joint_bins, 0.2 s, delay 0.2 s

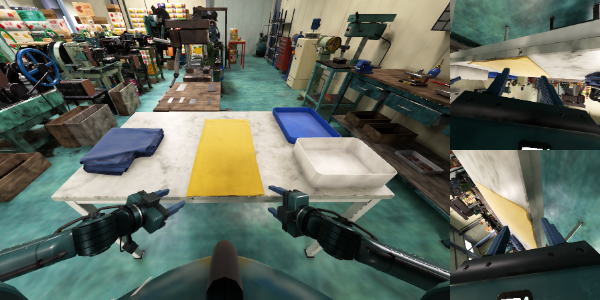R joints 9 61 -49 139 0 -50 -19, 393 -160 50, 76 34 -55, -59 1 -81, 66. L joints 16 70 -53 140 5 -41 50, 389 170 64, 72 -42 -55, 56 82 10, 62. Torso joints 362. Base. Head 0 40. Camera 114 0 500, 77 0 -64, 0 -100 0

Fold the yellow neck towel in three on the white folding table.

131 122 127 125 128 123 126 152 137 122 120 126 126 119 102 146 128 128 128 128 128 128
